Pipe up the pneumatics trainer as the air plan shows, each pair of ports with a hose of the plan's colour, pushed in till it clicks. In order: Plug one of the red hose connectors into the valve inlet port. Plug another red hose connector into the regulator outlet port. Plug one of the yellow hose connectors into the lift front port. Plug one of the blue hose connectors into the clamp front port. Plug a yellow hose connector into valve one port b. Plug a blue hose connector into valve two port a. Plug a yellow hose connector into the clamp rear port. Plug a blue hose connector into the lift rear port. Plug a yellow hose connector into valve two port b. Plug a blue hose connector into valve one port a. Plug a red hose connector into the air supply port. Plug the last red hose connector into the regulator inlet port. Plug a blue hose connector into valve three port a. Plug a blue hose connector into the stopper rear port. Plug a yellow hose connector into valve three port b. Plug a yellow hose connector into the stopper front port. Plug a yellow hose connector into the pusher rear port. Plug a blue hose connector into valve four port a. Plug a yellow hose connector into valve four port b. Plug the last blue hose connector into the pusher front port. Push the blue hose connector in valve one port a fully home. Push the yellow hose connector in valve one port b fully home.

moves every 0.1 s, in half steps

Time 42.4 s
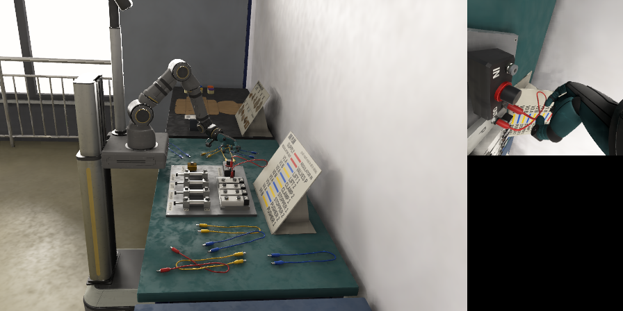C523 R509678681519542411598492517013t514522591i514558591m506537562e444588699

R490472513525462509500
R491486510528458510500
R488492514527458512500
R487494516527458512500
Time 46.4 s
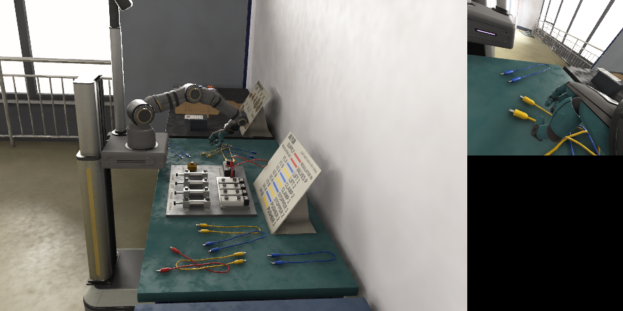C523 R485696742474591468422500562013t514522591i514558591m506537562e457617713

R495518513483468512500
R495518509487474510500
R496514506
R498508501495492504500
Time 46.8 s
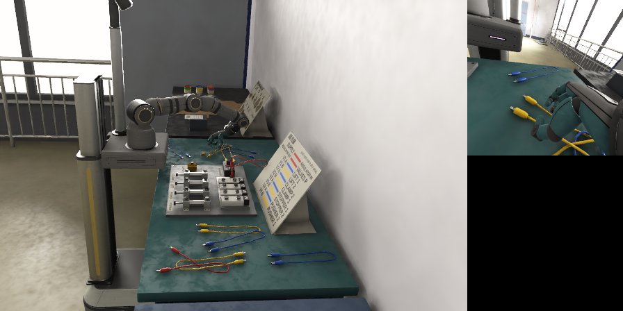C523 R485699744475587458414500551013t514522591i514558591m506537562e457630717

hold
hold
R499500498
hold
R498502496
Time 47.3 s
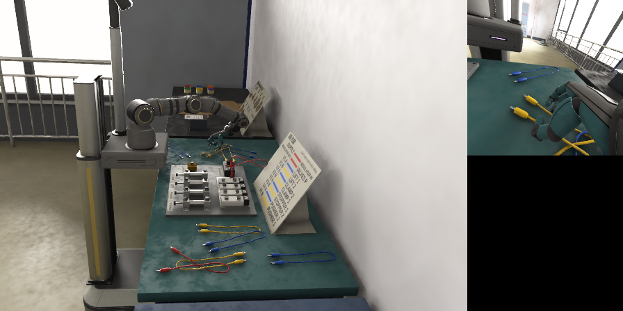C523 R485699744474587457414500551013t514522591i514558591m506537562e457632717

R491514478499498498500
R481528460
R475536452
R477538456e491474510
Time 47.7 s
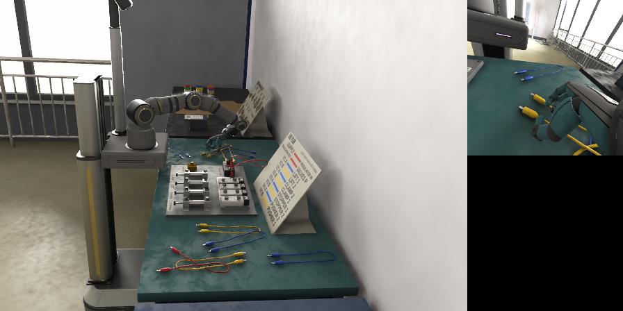C523 R482703739475587457414500550013t514522591i514558591m506537562e456628717

R484538468e491494510
R489538479
R495528487
hold
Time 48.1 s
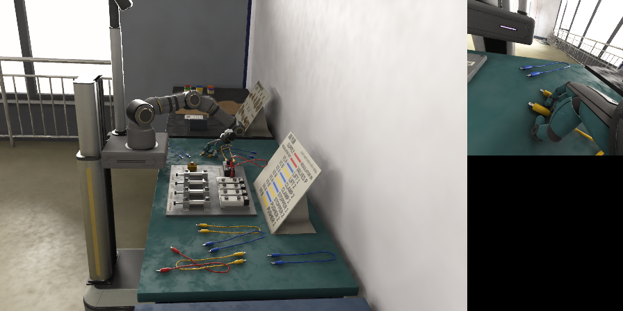C523 R480708735476587457413500550013t514522591i514558591m506537562e455627719

hold
hold
hold
hold
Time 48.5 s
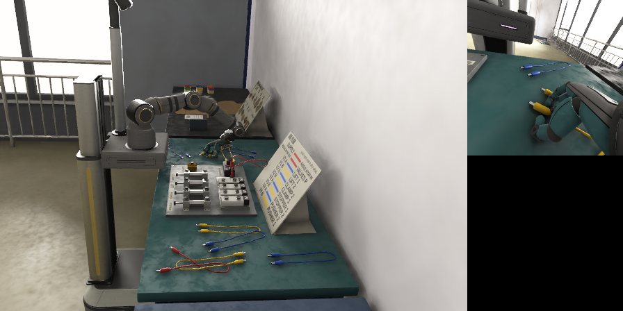C523 R480709735476587457413501550013t514522591i514558591m506537562e455628719

Rt500502500i500498501
Rt500504500i500495501
hold
Rt500503500i501495500
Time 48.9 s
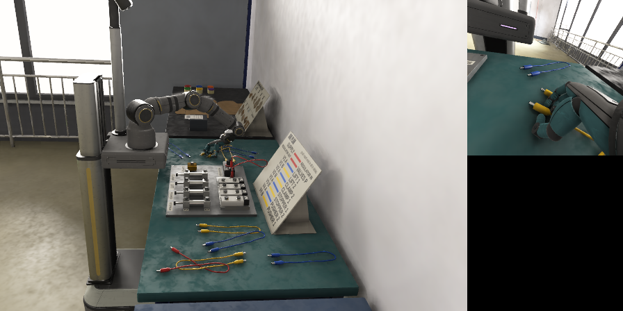C523 R480709735476587457413500550008t515525591i515553592m506537562e455628719

Rt500502500i501495500
Rt500502500i501495500
Rt500502500i500495500
Rt500503500i500495500
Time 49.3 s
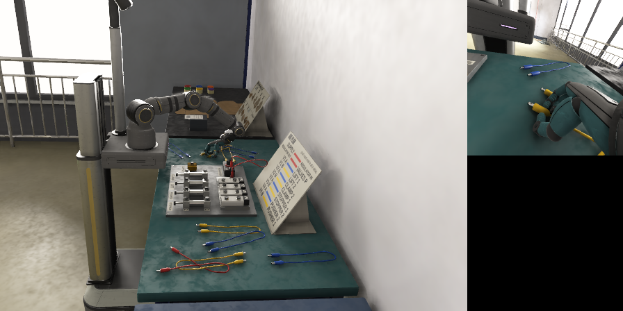C523 R480709735476587457413501550004t515527591i515549592m506537562e455628719

Rt500505497i501494496m500500499
Rt501512493i503488492m500500497
Rt502517489i504484487
Rt502513493i503488492m500500497
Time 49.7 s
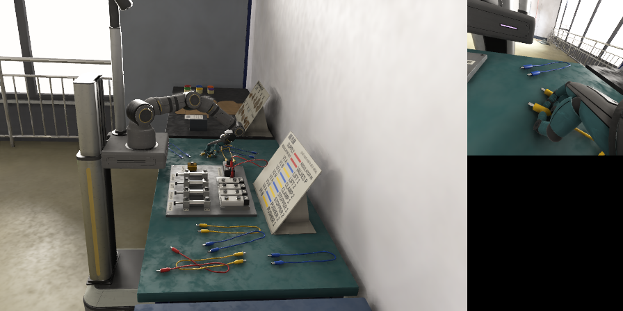C523 R480709735476587457413500550001t515529589i516547591m506537560e455628719

Rt501507497i502492496m500500497
Rt500505498i501494497
Rm500500497
hold
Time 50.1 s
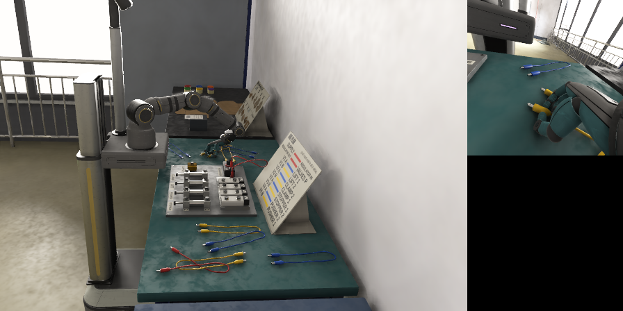C523 R480709735476587457413500550001t515528589i516547591m506537556e455628719

Rt501508497i501491496m500500497
R501498497
hold
Rm500501498
